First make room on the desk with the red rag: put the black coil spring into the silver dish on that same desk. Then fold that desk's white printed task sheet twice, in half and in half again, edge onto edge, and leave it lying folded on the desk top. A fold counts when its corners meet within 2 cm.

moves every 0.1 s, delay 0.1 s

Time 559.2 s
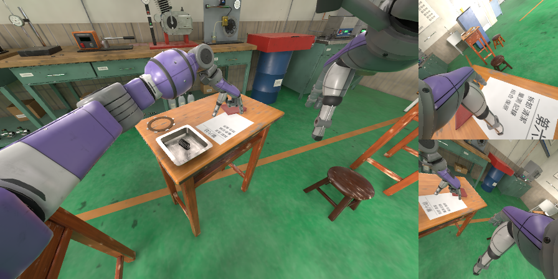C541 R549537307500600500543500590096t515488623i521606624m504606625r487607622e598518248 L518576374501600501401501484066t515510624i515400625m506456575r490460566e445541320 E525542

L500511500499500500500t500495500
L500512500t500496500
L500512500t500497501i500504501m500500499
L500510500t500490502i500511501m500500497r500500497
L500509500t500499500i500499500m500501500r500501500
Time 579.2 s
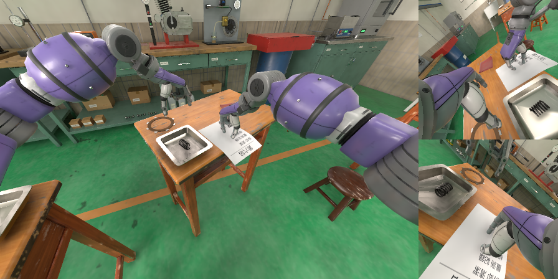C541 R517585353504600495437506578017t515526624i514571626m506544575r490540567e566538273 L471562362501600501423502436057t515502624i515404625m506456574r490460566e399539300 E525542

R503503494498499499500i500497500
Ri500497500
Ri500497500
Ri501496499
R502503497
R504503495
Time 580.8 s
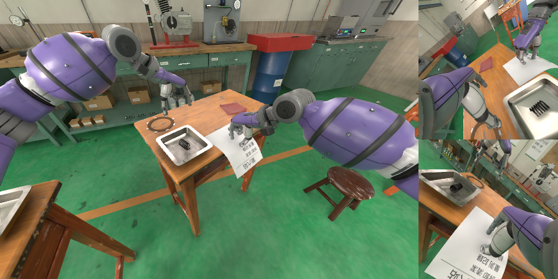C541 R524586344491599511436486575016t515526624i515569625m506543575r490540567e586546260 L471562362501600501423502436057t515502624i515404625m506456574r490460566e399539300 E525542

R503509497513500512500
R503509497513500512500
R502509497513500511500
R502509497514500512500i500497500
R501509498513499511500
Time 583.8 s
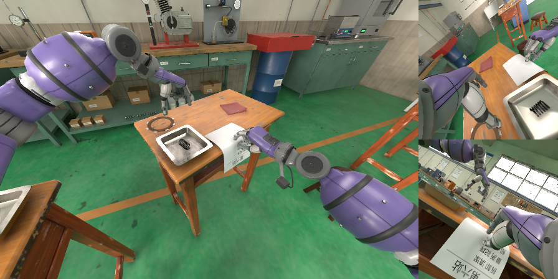C541 R526588342454571553454430554001t515541625i515570626m506543575r490540567e592573238 L471562362501600501423502436057t515502624i515404625m506456574r490460566e399539300 E525542

R502498499t500505500
R501498499
R501498499t500505498i500494499m500500499r500500499
Rt502518492i503479494m500500497r500500497
R500499499t500501500i500498500m500501500r500500499
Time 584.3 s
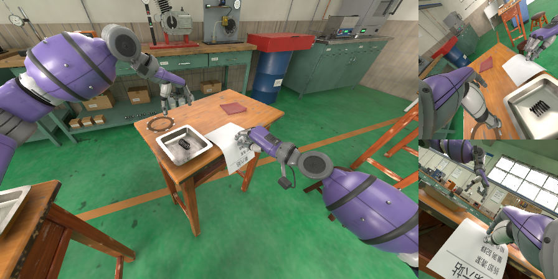C541 R527587341454571554454430554000t515549624i515567625m506543574r490540566e593572238 L471562362501600501423502436057t515502624i515404625m506456574r490460566e399539300 E525542

Ri499500501m500500501r500500501
Rt499496502i499500501
Ri500497501
Ri500496500
Ri501495500
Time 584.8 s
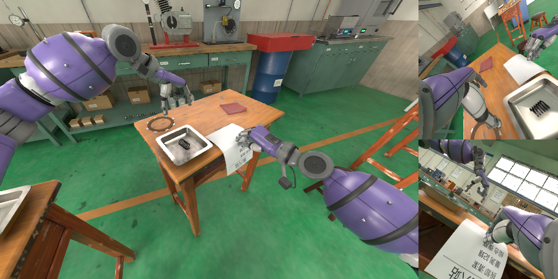C541 R527587341454571554454430554000t515546625i515563626m506544574r490540566e593572237 L471562362501600501423502436057t515502624i515404625m506456574r490460566e399539300 E525542

Ri501494500
Ri500495500
Ri500494500 L501500500
Rt500502499i501493499 L510503499499500500500
Ri501492499 L522507498
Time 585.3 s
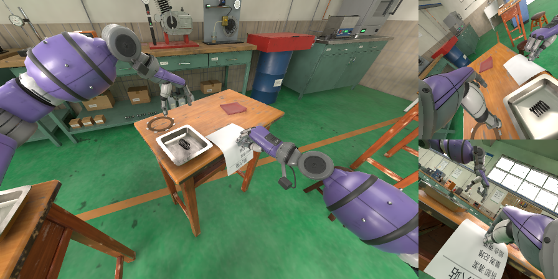C541 R527587341454571553454430554000t515545625i516557627m506544574r490540566e593572237 L471562362501600501423502436057t515502624i515404625m506456574r490460566e399539300 E525542

Ri501492498 L533510497500501500500
L540511497
Rt501508498i501493498 L542512496500501500500
Rt503522492i504481492m500500498r500500498 L544513496
Rt504535484i506469484m500500497r500500497 L544513496500501500500
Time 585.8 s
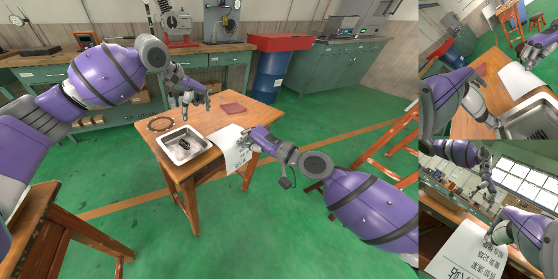C541 R526587341454571554454430554000t515543625i516554626m506544574r490540566e593572237 L490567360501600500422501437057t515502624i515404625m506456574r490460566e409543307 E525542

Rt505539480i508464479m500500497r500500497 L543512497
Rm500500497r500500497 L542514497500501500500
Rm500500497r500500497 L539518497500501500500
Rm500500497r500500497 L528524497
Rm500500497r500500497 L515528498e508510500
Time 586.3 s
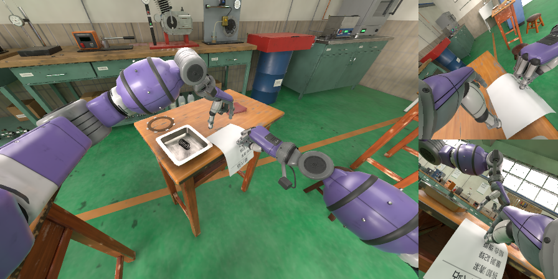C541 R527587341454571554454430554000t511547624i517553626m506545570r490540561e593572237 L511575358501600500421500438057t515502624i515404625m506456574r490459566e425548314 E525542

Rm500500497r500501497 L505526499e500508498
Rm500500497r500501497 L501520500
Rm500500497 L500512500
Rm500500497r500501498 L499504500
hold
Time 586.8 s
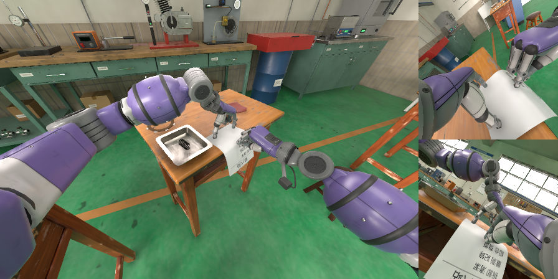C541 R527587341454571553454430554000t511547624i517553626m506546568r490541557e593572237 L514585358501600500421501438057t515502624i515404625m506456574r490459566e427552314 E525542

Rm500500497r500501499
Rr500501500
hold
Rm500499498
hold
L500501500
L500503500
Rm501499498 L500504500
L500505500
hold
Lt500500501
hold
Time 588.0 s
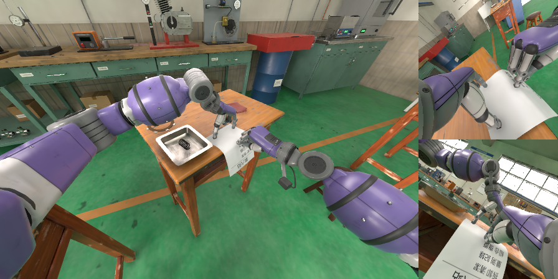C541 R527587341454571554454430554000t511547624i517553626m507546565r490543556e593572238 L514585358501600500421501438057t515503624i515404625m506456574r490459566e427553314 E525542

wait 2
Lt501499500
Rt508535482i507465480 Li500505501
Rt507523489i505476488m500499500r500499502 Lt501494501i501509501m500500498r500500498
R501500500t505498499i501498497m500497504r500498506 Lt501490501i501513501m500500497r500500497
Rt504484501i498516501m500499505r500499507 Lt501491501i501511501m500500497
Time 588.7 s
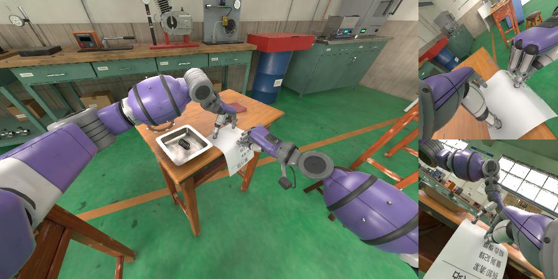C541 R526587341454571554454430554000t511546624i517553626m507546565r490543556e593572238 L514585358501600500421501438056t515503625i515406626m506456574r490459565e427552314 E525542

Rt503482500i499517500m500499508r500499506 L499505500t500493501i500506501m500500497r500500497
Rt501484500i498513500m500498504r500499505 Lt500496500i500502500m500500497r500500497
Rm500499503 Lt500498500i500501500m500500497
Rm499501502 Lt500499500i500499500r500499498
Rm499501501 Lt500500499i500499500r500499500
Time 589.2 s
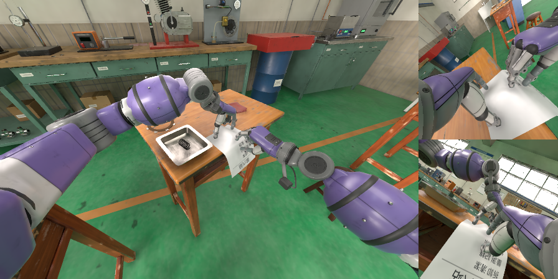C541 R527587341454571554454430554014t515527624i515568625m507542573r490540566e594572237 L514585358501600500421501438050t515499625i515412626m506456568r490459561e427552314 E525542

Rt500499500 Lm500500501r500500501
Lt500501500i500498500m500500503r500501503
Lt500499500i500499499
Lt500500501m500500503r500500503
R500500500
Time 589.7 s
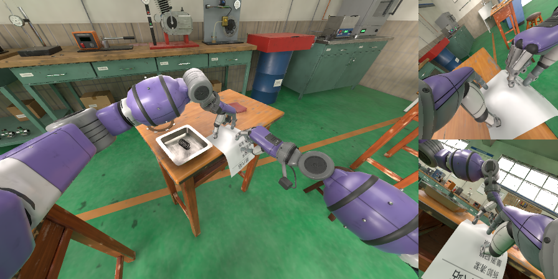C541 R527587341454571554454430554016t515525624i515569625m506543574r490540566e594572237 L514585358501600500421501438051t515500624i515411626m506456570r490460562e427553314 E525542

R500499500 Lt500499500m500500502
Lr500500501
R501500500
R501500500 Li500501500
hold
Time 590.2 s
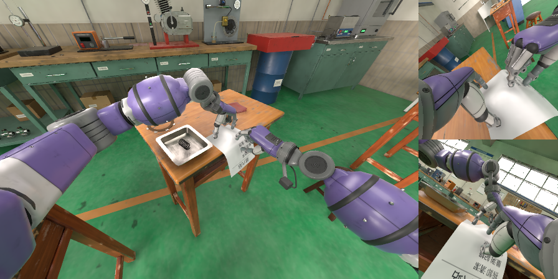C541 R527587341454571554454430554016t515525624i515569625m506543574r490540566e594572237 L514585358501600500421501438051t515500624i515410625m506456573r490459565e427552314 E525542

R500500500
R500500500 Lt500498500i500502500
hold
R500500500
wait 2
R499501502
R498503503
R496504504500501500500
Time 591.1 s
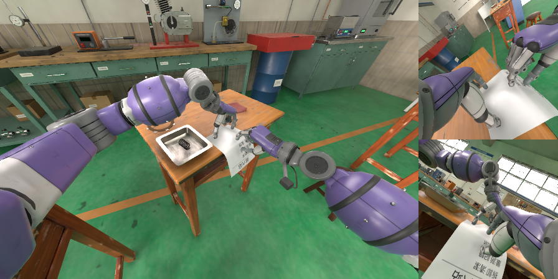C541 R527587341454571554454430554016t515525624i515569625m506543574r490540566e594572237 L514585358501600500421501438051t515500624i515411625m506456573r490459565e427552314 E525542

R495504505
R496504505500501501500
R497506504
R499506502 Lt500497500
R499504501
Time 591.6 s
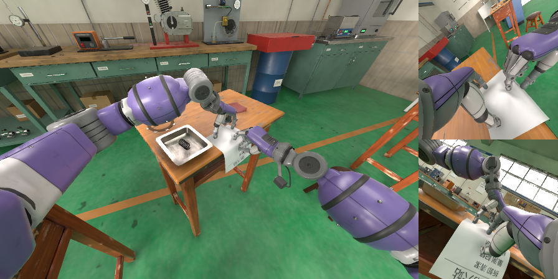C541 R525589343455571554455429555016t515525624i515569625m506543574r490540566e592573239 L514585358501600500421501438051t515500624i515411625m506456573r490459565e427552314 E525542

R499503501 Li500503501
hold
hold
Ri500499501
hold
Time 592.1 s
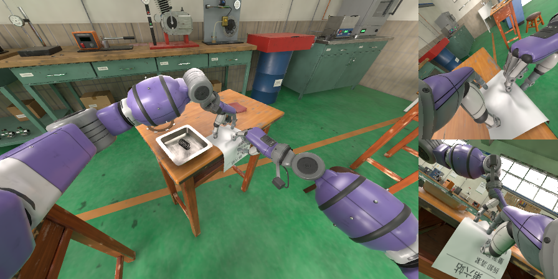C541 R525590343454571554455429554016t515525624i515569625m506543574r490540566e591574239 L514585358501600500421501438051t514500624i515411625m506456573r490459565e427553314 E525542

hold
hold
hold
Ri501498499
hold
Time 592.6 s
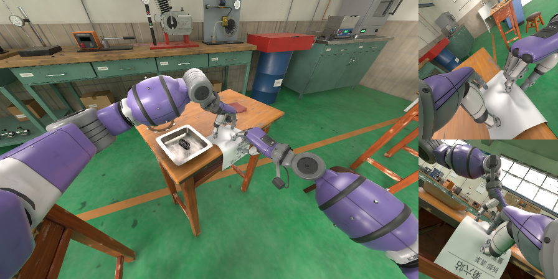C541 R525590343454571554455429554016t515525624i515569626m506543574r490540566e591574239 L514585358501600500421501438051t514500624i515411626m506456573r490459565e427553314 E525542

Ri500498499
R500502500
R500503500
hold
R500503501i500497500
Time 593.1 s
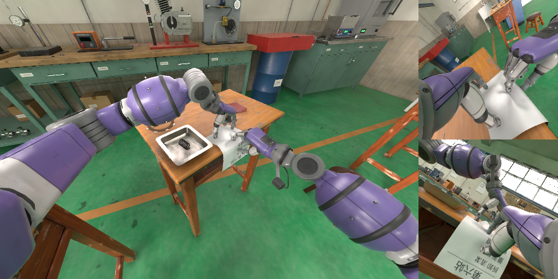C541 R525590343454570554455429554017t515525624i515570625m506543574r490540566e591574239 L514585358501600500421501438051t514500624i515411626m506456573r490459565e427553314 E525542

Ri500496500
hold
Ri500496499
hold
Ri500496499 L500500501
L500498500
Ri501495499 L500494500
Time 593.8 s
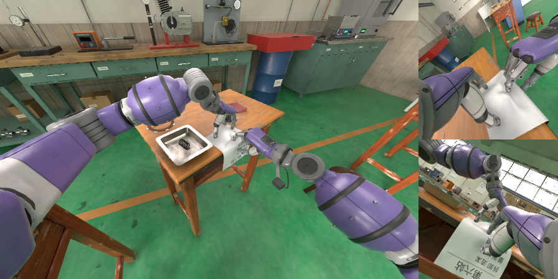C541 R525590343454570554455429554016t515525624i515569625m506543574r490540566e591575239 L514585358501600500421501438048t515498624i515412626m506456573r490459565e427552314 E525542

L500488500t500501500i500495499m500500502r500500501
L500486501t500505500i500491499
L500487500i500492500m500500501
Rt500503499i500496499 L500492500
Rt501508499i501493499m500500498r500500498 L500496500
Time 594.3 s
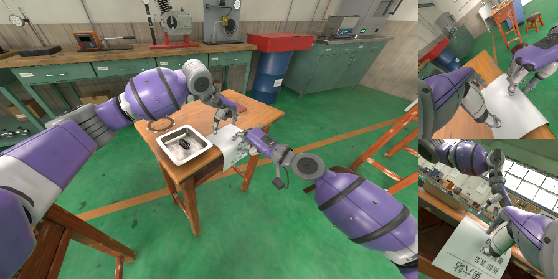C541 R525590343454570554455429554016t515525624i515569625m506543574r490540566e591575239 L514579358501600500421501438056t515502624i515404625m506456574r490459566e427551314 E525542

Rm500500497r500500497
Rm500500497r500500497
Rt500503499m500500497r500500497
Ri500492499m500500497r500500497
Rt499500500i500493499m500500497r500500497
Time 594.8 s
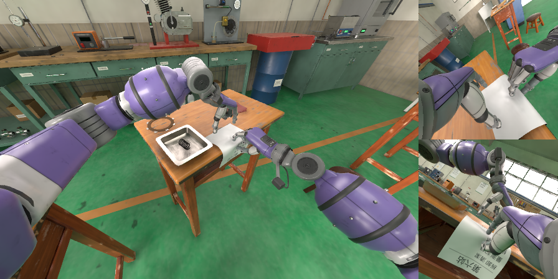C541 R525590343454570555455429554008t516533623i516569625m506543570r490540562e591575239 L514579358501600500421501438057t515502624i515404626m506456574r490459566e428550315 E525542

Rt499498500i500495499r500501498
Rt499498501
Rt500498501i501496500m500500501r500501501
Rt500498501i501497500m500500502r500500502
Ri500497500m500500503r500500502
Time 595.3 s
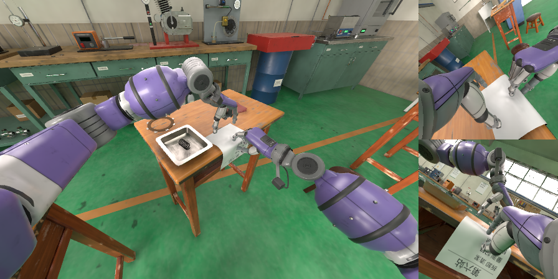C541 R525590343454570554455429554010t515531624i515569626m506543568r490541560e591575239 L514579358501600500421501438057t515502624i515404626m506456574r490459566e428550315 E525542

Rt500499500r500499502
Rt500499500m500500502r500499502
Rm500500502
Rt500501500i500495499r500500502
Rt500506499i501490498r500500501
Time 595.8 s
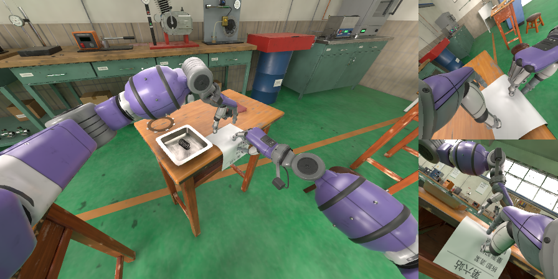C541 R525590343454570554455429554012t515530624i515569626m506543571r490540563e591575239 L514579358501600500421501438057t515502624i515404626m506456574r490459566e428550315 E525542

Rm500501500r500501500
Rr500500499
Rm500500499
Rr500500499
Ri501491498
Rt500502499
hold
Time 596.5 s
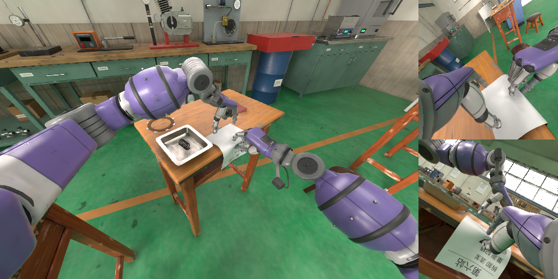C541 R525590343454570555455429554006t515535623i515568625m506543571r490541563e591575239 L514579358501600500421501438057t515502624i515404626m506456574r490459566e428550315 E525542

hold
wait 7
R501503499
hold
hold
R501502500
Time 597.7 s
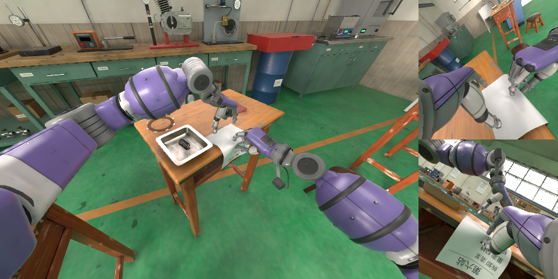C541 R525590343454570555455429554004t515536622i515568625m506543571r490541563e591575239 L514579358501600500421501438057t515502624i515404626m506456574r490459566e428550315 E525542

R502502499
hold
hold
hold
L499503501
L497506501500498500500
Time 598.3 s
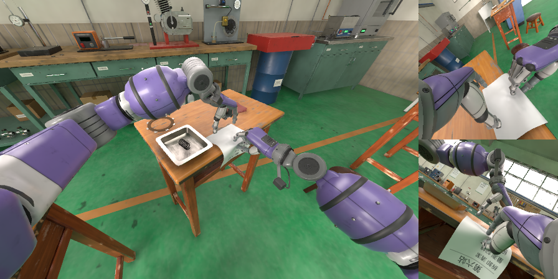C541 R525590343454570554455429554004t515537622i515567625m506543570r490541563e591574238 L514579358501600500421501438057t515502624i515404626m506456574r490459566e428550315 E525542

L495509501500497500500
L496510501501497500500
L497510501
L498510501500499500500
L499509501
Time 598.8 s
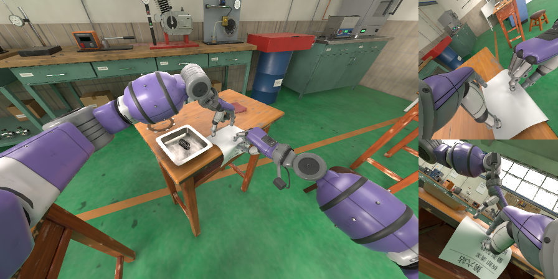C541 R525590343454570554455429554004t515537622i515567625m506543570r490541563e591574238 L512583358501600501424501435057t515502624i515404626m506456574r490459566e426552313 E525542

L500506501
L500503500
L500502500
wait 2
L500502499
R501502500 L501503499t501500501
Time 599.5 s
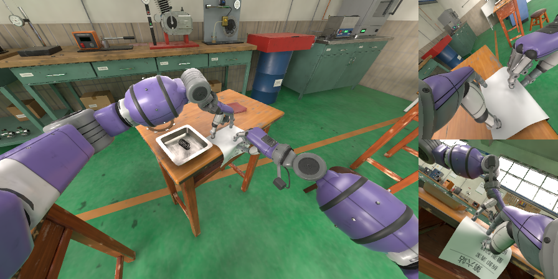C541 R525590343454570554455429554004t515537622i515567625m506543570r490541563e591574238 L512585358501600501424501435057t515502624i515404626m506456574r490459566e426553313 E525542

R501501499 L501503499
L501503499
hold
R501501499 L501503498
hold
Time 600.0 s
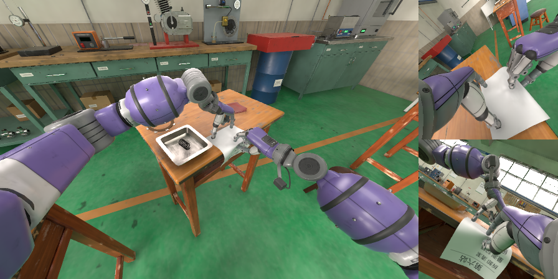C541 R525589342454571554455429554003t515537622i515566625m506543570r490541563e591574238 L512585358500600500424501435057t514502625i515404626m506456574r490459566e426553313 E525542

R501500499 L501503498
L501503498t503500500
R502500500
L501503499
Ri501495499
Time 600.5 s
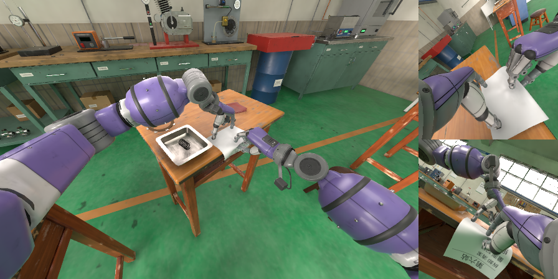C541 R526589342454571554455429554002t515537622i515564625m506543570r490541563e592574238 L512585357500600500424501435057t515503625i515404626m506456574r490459566e426553313 E525542

Lt501497500i500503500
Lt501491501i501509501m500500497r500500498
Lt501486501i501514501r500500497
R500501500 Lt500489501i500510501m500500497
Lt500494500i500504500m500500497r500500497
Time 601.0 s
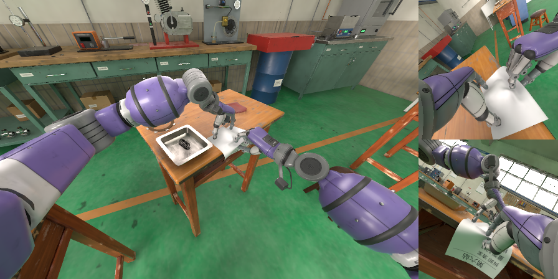C541 R526589342455571554455429554001t515537622i516563624m506543570r490541563e592574238 L513585357501600501424501435047t515497625i515413626m506456572r490459563e426553313 E525542

Lt500497500m500500497r500500497
Lt500499500i500499500m500500497
Rt500502502i503494500 Li500498500r500499499
Rt501506501i504493500 Lt500500499m500500501r500500501
Li500498499m500500502r500500502
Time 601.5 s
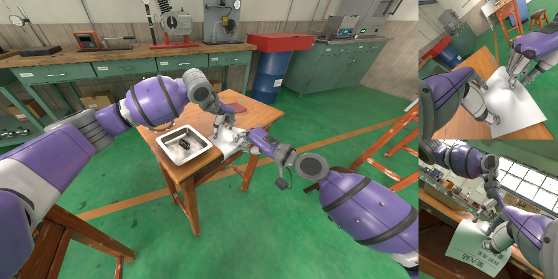C541 R526589342455571554455429554000t515537624i517562625m506543570r490541563e592574238 L513585357501600501424501435046t515496625i515413626m506456568r490459560e426553313 E525542

Ri503492499 Lt500501500i500498499m500500503
Ri502491499 Lt501500500m500500503r500500502
Ri502490498 Lt500498500i500501500r500500502
Ri501486496 Li500501500m500500502r500501502
Ri500486495
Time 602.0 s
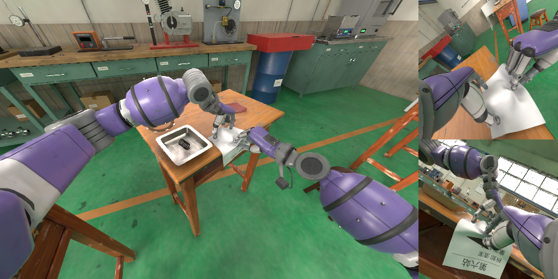C541 R526588342454570555455429554000t516542623i523559627m506543570r490541563e592573238 L513585357501600500424501435048t515496624i515411625m506456572r490459563e426553313 E525542

Li500501500r500500501
Li500501500
Ri497489496
Li500501500
hold
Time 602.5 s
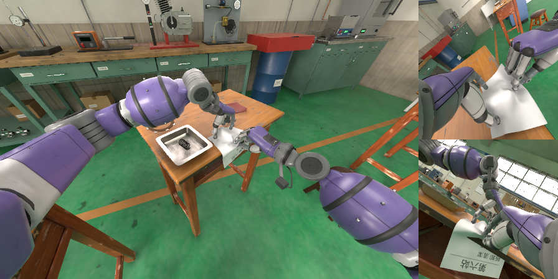C541 R526588342454570555456429554000t516542623i524556626m506543570r490541563e592573238 L513585357501600501424501435047t515497624i515412625m506456573r490459565e426553313 E525542

hold
Li500501500
Rt499499501i497494498m500501504r500500503
R500505499t499502501i493501500
Lt500497500i500501500
R501504500t500505500m500500501
R501503501i499498499
